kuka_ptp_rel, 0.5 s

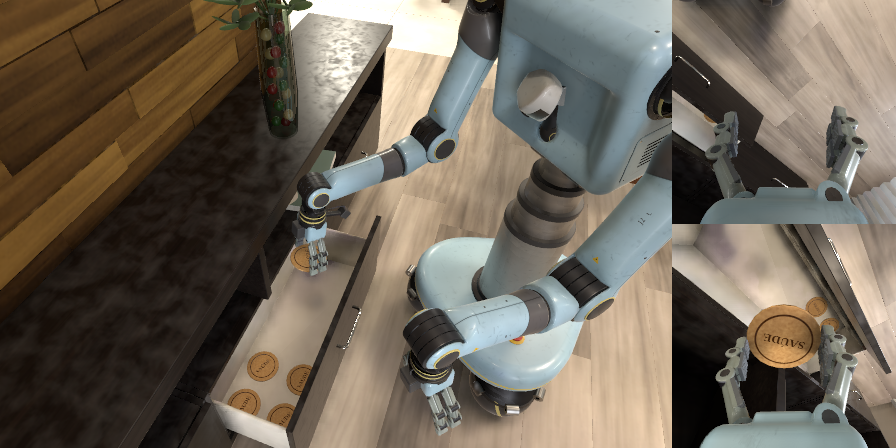R joints 24 -1 75 -1 -80 -6, 518 -233 424, 13 0 -99, -11 99 -1, 85. L joints 27 0 91 0 -115 0, 474 241 540, -13 0 -99, 0 100 0, 104. Torso joints 225. Camera 763 475 1350, -29 -62 -73, -91 42 0

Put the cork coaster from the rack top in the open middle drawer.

R: PTP_REL {A1 1.76, A2 1.32, A3 -11.56, A4 -1.19, A5 9.92, A6 -0.48}
R: GRIP(72.0)
